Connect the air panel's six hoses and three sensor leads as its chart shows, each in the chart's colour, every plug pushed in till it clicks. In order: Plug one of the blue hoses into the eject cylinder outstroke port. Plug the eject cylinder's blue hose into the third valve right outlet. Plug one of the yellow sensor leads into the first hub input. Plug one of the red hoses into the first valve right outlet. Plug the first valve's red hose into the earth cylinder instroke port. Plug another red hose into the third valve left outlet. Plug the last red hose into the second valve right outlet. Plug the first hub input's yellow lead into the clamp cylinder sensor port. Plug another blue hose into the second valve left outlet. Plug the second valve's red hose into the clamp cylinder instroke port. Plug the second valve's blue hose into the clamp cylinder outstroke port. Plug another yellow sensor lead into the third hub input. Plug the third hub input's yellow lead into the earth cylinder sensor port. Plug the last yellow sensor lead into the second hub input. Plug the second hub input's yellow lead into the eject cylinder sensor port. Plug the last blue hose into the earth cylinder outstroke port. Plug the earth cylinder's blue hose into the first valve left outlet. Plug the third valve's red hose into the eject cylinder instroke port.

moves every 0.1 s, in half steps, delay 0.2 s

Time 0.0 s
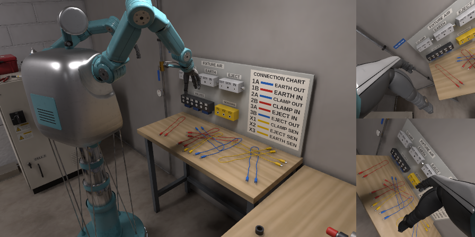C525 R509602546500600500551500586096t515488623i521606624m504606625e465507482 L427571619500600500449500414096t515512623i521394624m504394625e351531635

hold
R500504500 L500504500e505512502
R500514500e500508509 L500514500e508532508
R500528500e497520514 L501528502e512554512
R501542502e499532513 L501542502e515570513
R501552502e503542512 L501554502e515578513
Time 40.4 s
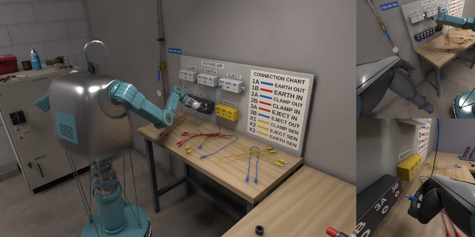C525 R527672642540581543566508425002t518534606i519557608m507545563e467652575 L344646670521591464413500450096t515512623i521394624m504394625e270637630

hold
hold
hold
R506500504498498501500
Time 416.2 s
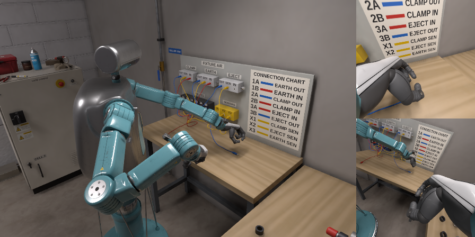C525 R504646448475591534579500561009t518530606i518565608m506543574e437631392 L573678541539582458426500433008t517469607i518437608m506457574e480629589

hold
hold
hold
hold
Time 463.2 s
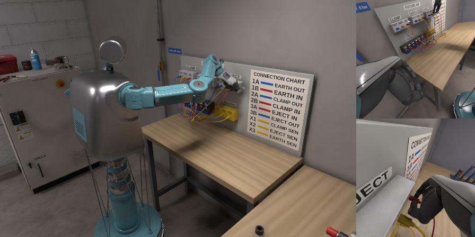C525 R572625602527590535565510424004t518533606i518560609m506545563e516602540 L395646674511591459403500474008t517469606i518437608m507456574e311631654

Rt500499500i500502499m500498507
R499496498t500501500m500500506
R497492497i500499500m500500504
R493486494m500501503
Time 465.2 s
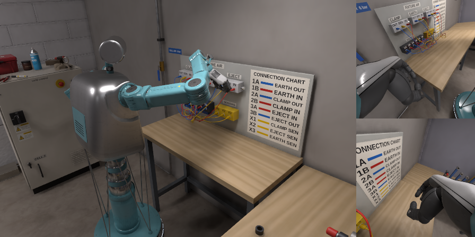C525 R551611559527590535565510424007t518531606i518563608m506543574e512587492 L395646674511591459403500474008t517469606i518437608m507456574e311631654

R498498496
hold
hold
hold
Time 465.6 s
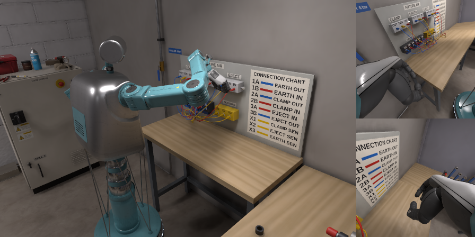C525 R550610557527590535565510424007t518531606i518563608m506543574e512587491 L395646674511591459403500474008t517469606i518437608m507456574e311631654

Le506512499
Le517530499
Le526544500
Le532548499
Le537548499
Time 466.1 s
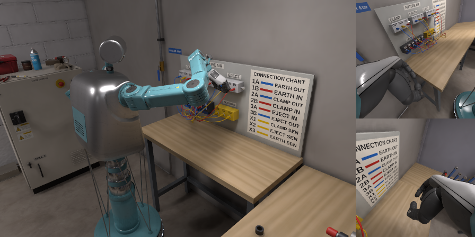C525 R550610557527590535565510424007t518531606i518563608m506543574e512587491 L395646674511591459403500474008t517469606i518437608m507456574e314636654

Le539546500
Lt500501500i500499500e539542500
L506498499500496500500
L513496501500492500500
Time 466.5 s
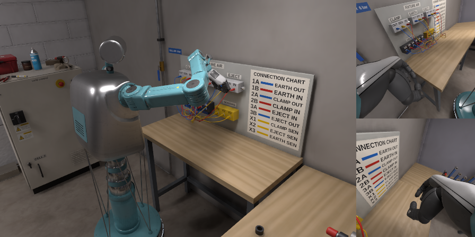C525 R550610557527590535565510424007t518531606i518563608m506543574e512587491 L395646674511591459403500474008t517469606i518437608m507456574e322646654

L522492501500486500500e495488509
L531488502500482500500e497486514
L542484501500474500500
L551480502500468500500
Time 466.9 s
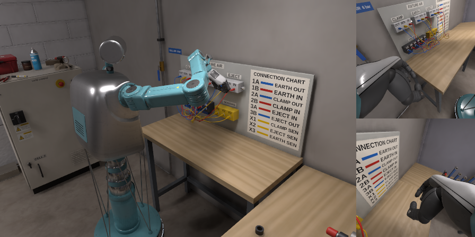C525 R550610557527590535565510424007t518531606i518563608m506543574e512587491 L399645674514591460406500467009t517470606i518436608m507456574e322645655

L557478501498464501500
L562476501497462499500e522480536
L562476501499462498500e527478541
L562476501499462498500e525464546
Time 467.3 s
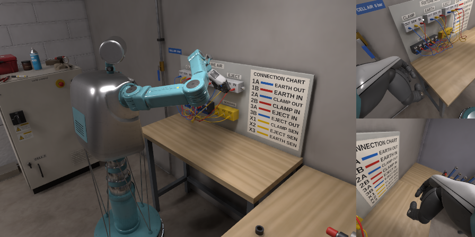C525 R550610557527590535565510424007t518531606i518563608m506543574e512587491 L410641675522590463416499446009t517470606i518436608m507456574e325640662

L564476501500462500500e527444556
L564476501499462498500e534436557
L559478500499464498500e543440553
L555480502499464498500e560460548
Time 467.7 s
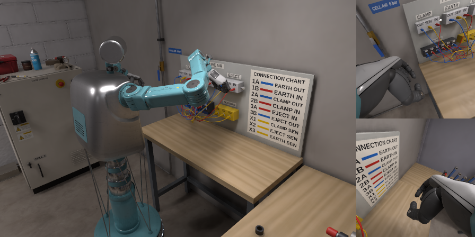C525 R550610557527590535565510424007t518531606i518563608m506543574e512587491 L424636675531590471434498425009t517470606i518436608m507456574e331630673

L555478502499464498500
L559478500499462498500
L564476501500462500500e628508527
L565476500500462500500e617484523
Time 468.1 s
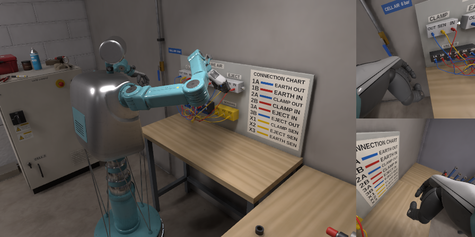C525 R550610557527590535565510424007t518531606i518563608m506543574e512587491 L436631676539590479455498410009t517470606i518436608m507456574e349627682

L564476501500462500500e607466519
L563476499499462498500e599458511
L563476499499464498500e590442506
L563476499500464500500e578418508
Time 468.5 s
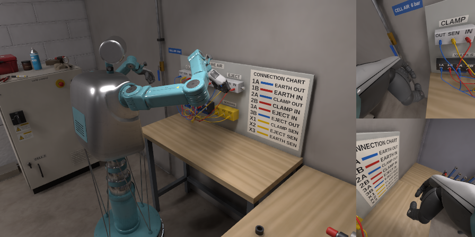C525 R550610557527590535565510424007t518531606i518563608m506543574e512587491 L450626677543590490482498402009t517470606i518436608m507456574e373621686

L564478501500462500500e572402501
L564476501499462498500e570400491
L564476501499462498500e572408480
L564476501499462498500e574418470
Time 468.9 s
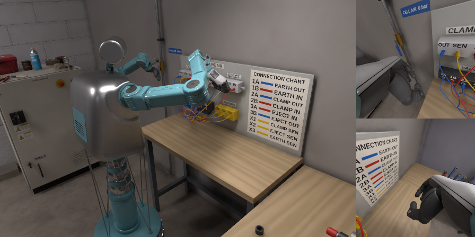C525 R550610557527590535565510424007t518531606i518563608m506543574e512587491 L463622677544590502509498400009t517470606i518436608m507456574e389602686

L564476501499462498500e575430461
L564476501499462498500e575438452
L564478501500464500500e573450446
Re499498498 L562480501502466499500e572460440
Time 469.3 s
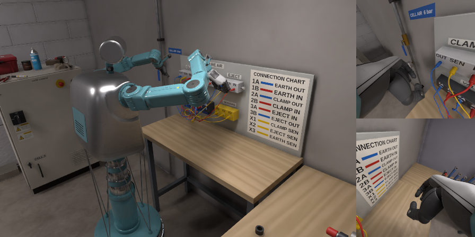C525 R550610557527590535565510424007t518531606i518563608m506543574e512587491 L476617678543589514537497407009t517470606i518436608m507456574e405587678

L559488505501470497500e566472441
L553494507501474497500e558478442
L547508512500482500500e548492451
L542514516500488500500
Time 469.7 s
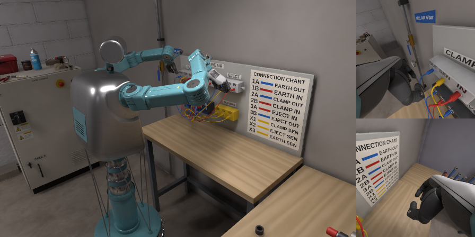C525 R550610557527590535565510424007t518531606i518563608m506543574e512587491 L489613679539589524558497418009t517470606i518436608m507456574e419580665

L532520519
L522520516501498497500
L515516515
L510512509
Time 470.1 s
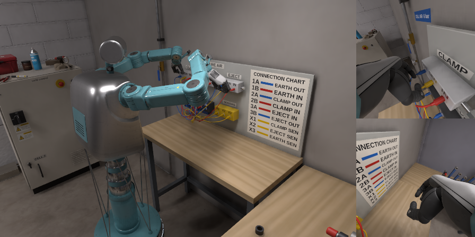C525 R550610557527590535565510424007t518531606i518563608m506543574e512587491 L497616682536589526564497423009t517470606i518436608m507456574e425582658

L506508504500500500500
hold
hold
L504504505
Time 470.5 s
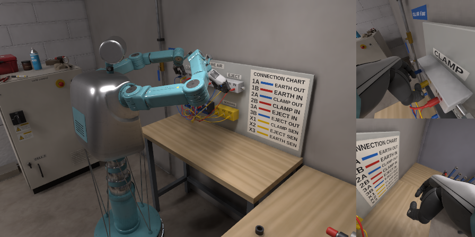C525 R550610557527590535565510424007t518531606i518563608m506543574e512587491 L499618684537589527564496424009t517470606i518436608m507456574e426583657

L508506508
L511512510
L514514511
L510518509
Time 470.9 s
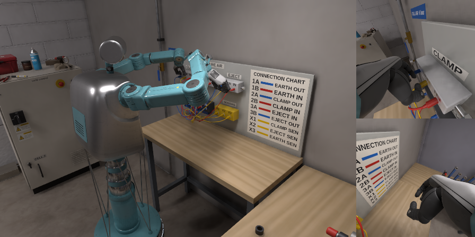C525 R550610557527590535565510424007t518531606i518563608m506543574e512587491 L500619685537589527564496424009t517470606i518436608m507456574e427584656

L506520504
L503520501
L500518500
L500514500
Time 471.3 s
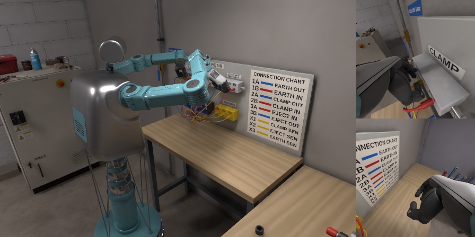C525 R550610557527590535565510424007t518531606i518563608m506543574e512587491 L502623686537589527564496423009t517470606i518436608m507456574e429587655

L500510500
hold
hold
hold
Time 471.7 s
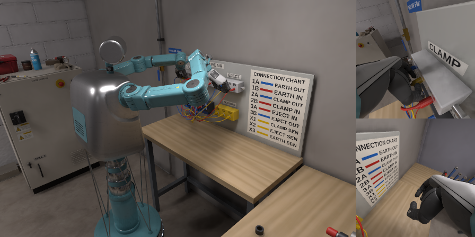C525 R550610557527590535565510424007t518531606i518563608m506543574e512587491 L502625686537589527564496424009t518470606i518436608m507456574e428588656

Lt500496501i501505500
hold
Lt500496500i501505500
Lt500502500i500505500
Lt500501499i500502499
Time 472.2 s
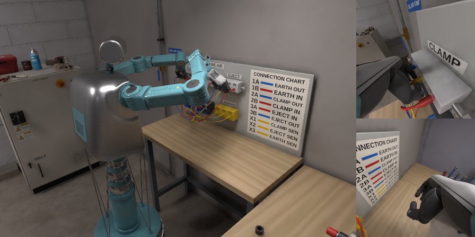C525 R550610557527590535565510424007t518531606i518563608m506543574e512587491 L502626686537589527564496423004t518467607i519440608m507456574e428588656

R500500500 Lt500497498i500504497m500500498
Lt501493496i501506496m500500497
Lt501492496i501506496m500500497
Lt501492497i502508497m500500497
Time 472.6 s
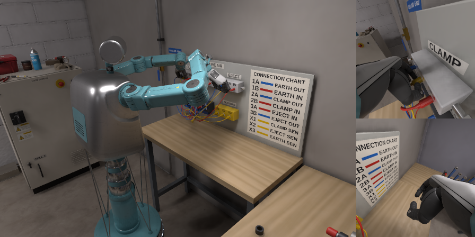C525 R550610557527590535565510424007t518531606i518563608m506543574e512587491 L502626686537589527564496423003t518467606i518442607m507456572e428588656

Lm500500497
Lm500500497
Lm500500497
Lt500492496i500508495m500500497
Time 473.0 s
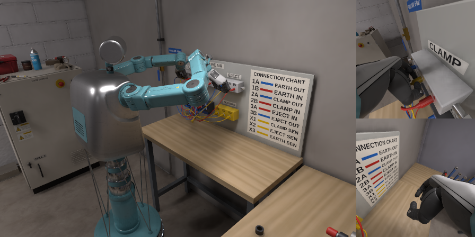C525 R550610557527590535565510424007t518531606i518563608m506543574e512587491 L502626686537589527564496424002t518466606i520442608m507456568e428588656

Lt501490495i501511493m500500497
Lt502482490i503517488
Lt503476485i505522483m500499498
Lt503480488i505519486m500499498
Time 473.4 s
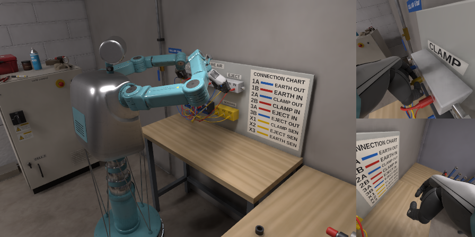C525 R550610557527590535565510424007t518531606i518563608m506543574e512587491 L502626686537589527564496423002t518466606i518442608m507456565e428588656

L502500499t502483491i504517489m500500497
L503502501t502487493i503514492m500499497
L506502504t501488494i502513493m500499499
L510502507t501486493i503515491
L510500509t502484491i501518488m500500501
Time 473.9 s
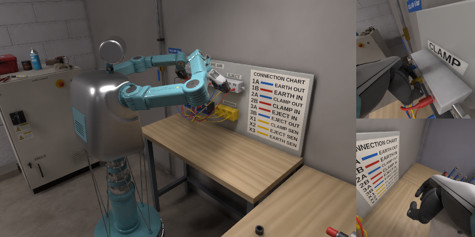C525 R549610556527590535565510424007t518531606i518563608m506543574e512587491 L502626686537589527564496424002t518466606i521442609m507454561e429588655

L511500506t503481490i498520484
Lt506480488i502522482
Lt507478486i504524481
Lt508476485i506524480
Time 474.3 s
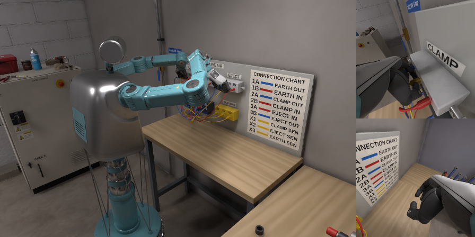C525 R549610556527590535565510424007t518531606i518563608m506543574e512587491 L503625687537589527565496424002t514465605i519442609m507454562e430588654

hold
L503502501
L499500498
L497498497
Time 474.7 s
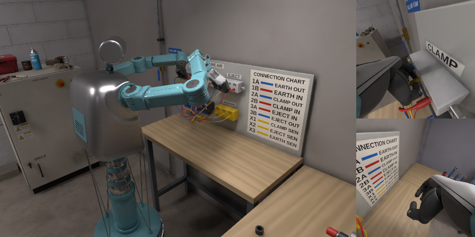C525 R549610556527590535565510424007t518531606i518563608m506543574e512587491 L503625687537589527564496424002t514465606i518442609m507454562e429588654

hold
Lt506479488i505521484
Lt506481489i505520485
Lt507478487i506522483
Lt505482490i504518487
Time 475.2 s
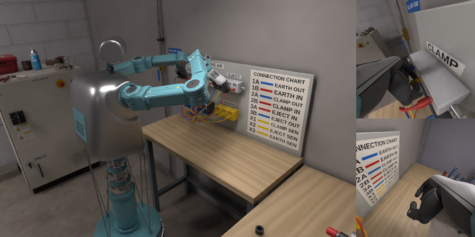C525 R550610557527590535565510424007t518531606i518563608m506543574e512587491 L503625687537589527564496423002t515465606i518442609m507454562e429588655

L500500500t501494497i501507496
L501500502t500501500i500499500
hold
Lt500502500i500498500
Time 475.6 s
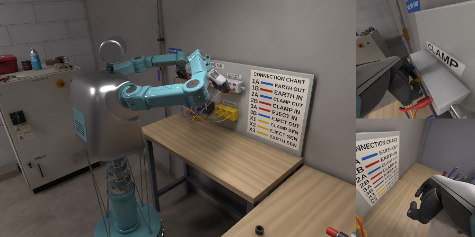C525 R550610556527590535565510424007t518531606i518563608m506543574e512587491 L503625687537589527564496423003t515466606i518442609m507454562e429588654

Lt500503501i500498500
Lt500506500i499494499m500501502
Lt501506501m500502506
Lt502504500i500497499m500502507
L501498497m500501507
